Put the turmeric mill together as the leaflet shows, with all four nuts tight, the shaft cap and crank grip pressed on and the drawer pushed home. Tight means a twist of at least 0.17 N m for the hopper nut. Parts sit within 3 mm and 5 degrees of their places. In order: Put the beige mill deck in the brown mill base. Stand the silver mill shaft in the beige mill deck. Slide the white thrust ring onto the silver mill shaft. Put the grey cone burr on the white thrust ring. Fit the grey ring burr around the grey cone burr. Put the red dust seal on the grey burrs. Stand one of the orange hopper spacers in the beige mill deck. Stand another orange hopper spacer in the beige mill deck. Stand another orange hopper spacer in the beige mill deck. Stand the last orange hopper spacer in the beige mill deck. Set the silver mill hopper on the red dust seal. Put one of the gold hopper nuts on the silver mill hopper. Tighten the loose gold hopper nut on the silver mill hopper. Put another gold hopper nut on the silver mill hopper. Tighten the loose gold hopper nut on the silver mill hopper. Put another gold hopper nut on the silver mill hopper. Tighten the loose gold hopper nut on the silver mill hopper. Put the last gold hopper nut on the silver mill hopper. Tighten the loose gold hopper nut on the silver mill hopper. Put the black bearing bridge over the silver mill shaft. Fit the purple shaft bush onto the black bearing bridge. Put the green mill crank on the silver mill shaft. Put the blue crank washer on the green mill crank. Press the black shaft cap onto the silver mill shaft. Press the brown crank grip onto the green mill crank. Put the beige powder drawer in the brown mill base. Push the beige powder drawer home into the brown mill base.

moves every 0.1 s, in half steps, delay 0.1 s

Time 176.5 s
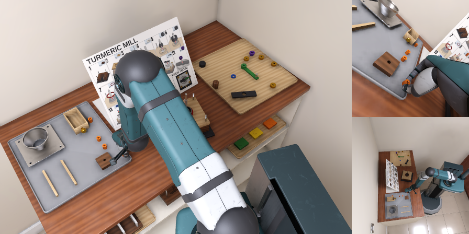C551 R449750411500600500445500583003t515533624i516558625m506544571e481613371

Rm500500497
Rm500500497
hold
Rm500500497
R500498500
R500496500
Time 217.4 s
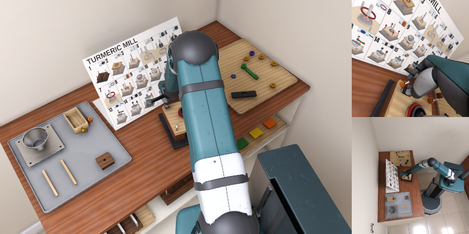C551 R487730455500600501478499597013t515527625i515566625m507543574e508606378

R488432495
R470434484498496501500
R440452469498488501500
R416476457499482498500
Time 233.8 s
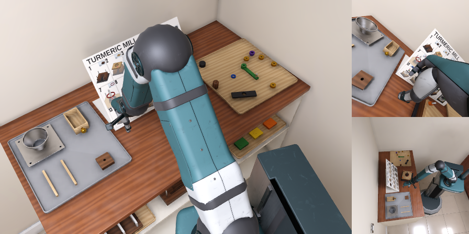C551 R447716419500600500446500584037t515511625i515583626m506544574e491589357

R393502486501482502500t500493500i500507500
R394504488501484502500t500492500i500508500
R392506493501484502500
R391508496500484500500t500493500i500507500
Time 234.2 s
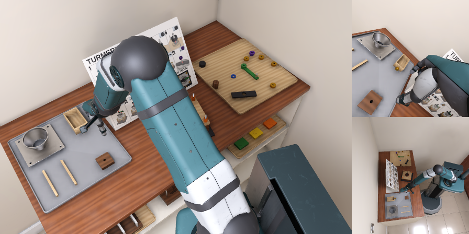C551 R425717418500600500435500576051t515502625i515592626m506544574e481595357

R393512500500486500500
R394514501501488502500t500493500i500506500
R394514501501488502500
R395512500501488502500t500494499i500505499
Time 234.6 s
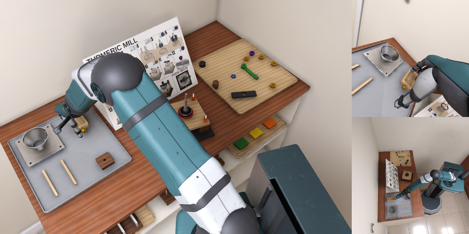C551 R402720418500600500428500569062t515494625i515599626m506544574e471605357

R396514502501488502500t501497499
R402514504501490502500t501495499i501505499
R411514504501492502500
R421514503501492502500t500497499i500504499
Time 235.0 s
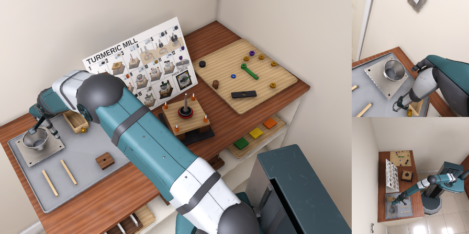C551 R382723419500600500423500564069t515489623i516604624m506544574e462620358

R436520502501494502500
R452526502501496502500t500499500
R469530504
R481528503
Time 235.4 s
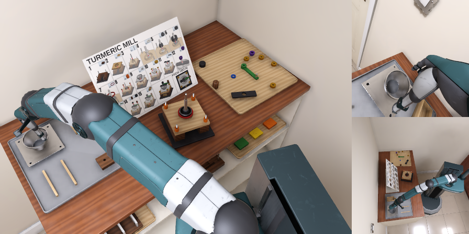C551 R371728420500600500421500561071t515488623i515604624m506544574e457633358

R489522501
R494512501
R498504501
hold
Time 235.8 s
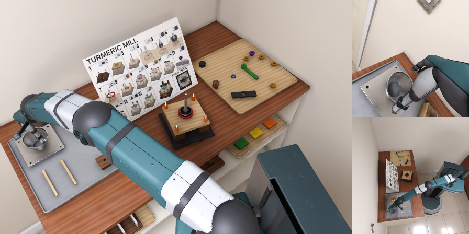C551 R369731420500600500421500561071t515488623i515604624m506544574e457637358

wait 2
Ri501501499m500500502
Ri503502500m499503518
Ri505502500m498516538
Ri505503500m498548547
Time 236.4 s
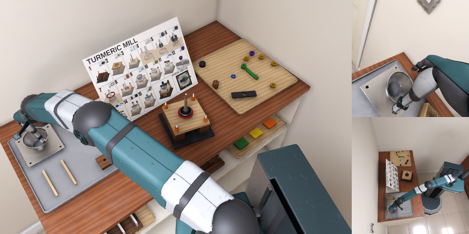C551 R369731420499600500421500561072t515488623i518605624m505546592e457637358

Rm499559533
hold
Rm500523501
Rm500508499
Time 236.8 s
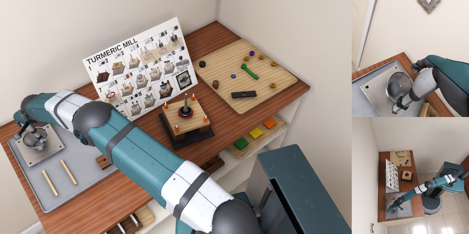C551 R369731420499600500421500561096t515488623i521606624m504603626e457637358

hold
R500504500
R499510498499498498500
R497516499
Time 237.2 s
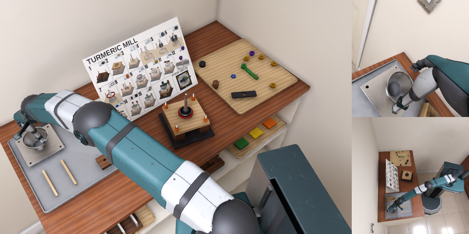C551 R369732420500600500421500561096t515488623i521606624m504606625e456638358

R498520501
R500522500
R500522500
R500518500
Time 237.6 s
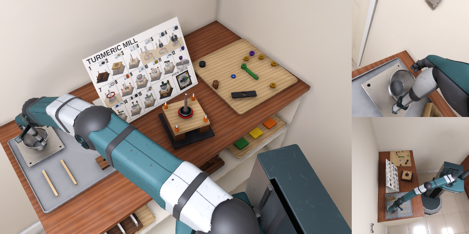C551 R369737420501600500420501560096t515488623i521606624m504606625e456642358

R500516500
R500510500
R500506500
R500504500
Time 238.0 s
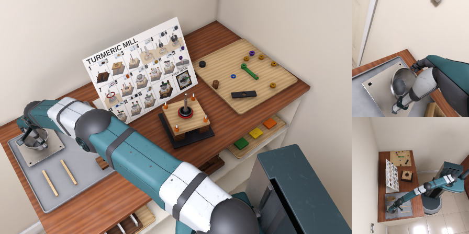C551 R369739420500600500420500560096t515488623i521606624m504606625e456644358

hold
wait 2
Rt500509501i500491501m500490500
Rt500511501m500487500
Rt500508501i500492501m500488500
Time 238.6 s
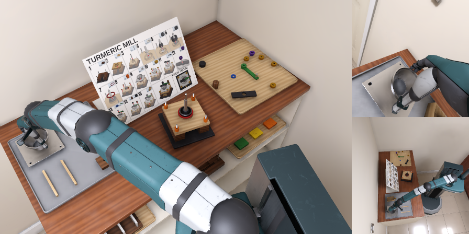C551 R369739420500600500420500560094t516492624i521601625m504601625e456645358

Rt500505500i500497500m500495500
Rt500509501i500494501m500498500
Rt500521502i500487502m500495501
Rt501531500i500480501m500490500
hold
Rt501530500i499480501m500488500
Rm500489500
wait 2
R502494499
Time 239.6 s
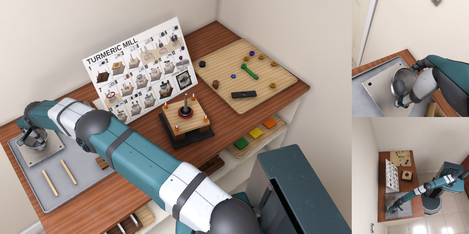C551 R369739420500600500420500560083t515498625i521596625m504596625e456644358

R503488501500500500500
R501478502
R501468502
R500458500
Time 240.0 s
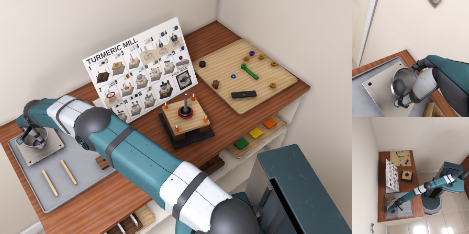C551 R369736420500600500420500560083t516498625i521596625m504596625e456641358

R502450499
R508442494
R516436488
R524432481
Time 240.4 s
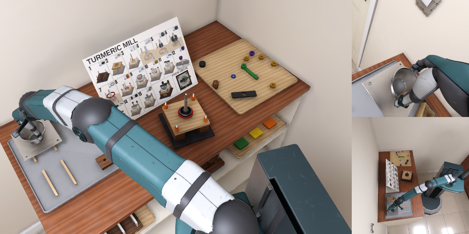C551 R371724419500600500420500561083t516498625i521596625m504596625e458629357

R535430476
R544434472
R550442471500502500500
R557452467
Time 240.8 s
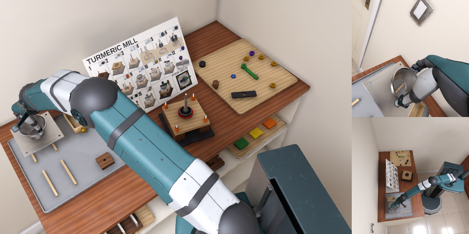C551 R379711413499600501421499561083t516498625i521596625m504596625e464611353

R563462464499502498500
R567470465
R570476465499502498500
R570476465499504498500
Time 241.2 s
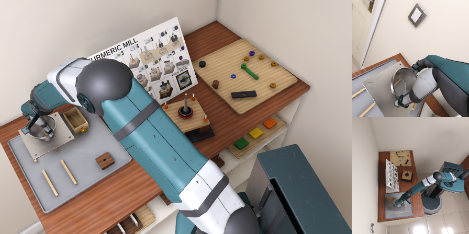C551 R393704406500600501421499562083t516498625i521596625m504596625e472596348

R570476465
R570478465499504498500
R567478465
R567478465499504498500
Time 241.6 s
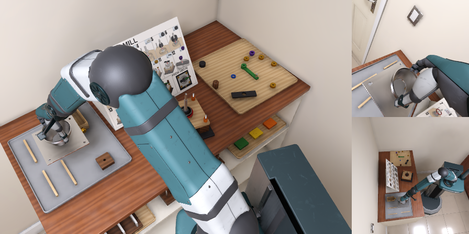C551 R408700398500600501423499564083t516498625i521596625m504596625e481585342

R566478467
R561478470499504498500
R556480473
R550484475499502498500
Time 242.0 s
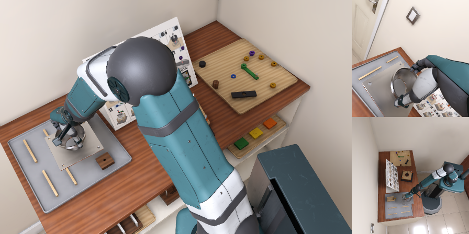C551 R421696391500600500425500566083t516498625i521596625m504596625e490578336

R545486478499502498500
R538488481
R532490484500502500500
R525492488500502500500
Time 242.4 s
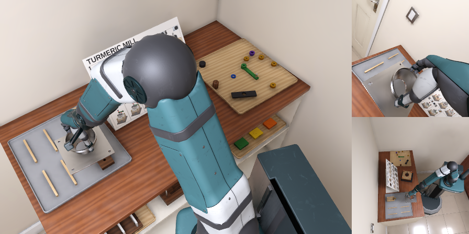C551 R429693387500600500425500567083t516498625i521596625m504596625e496574332

R520492490
R514494493
R509496496
hold
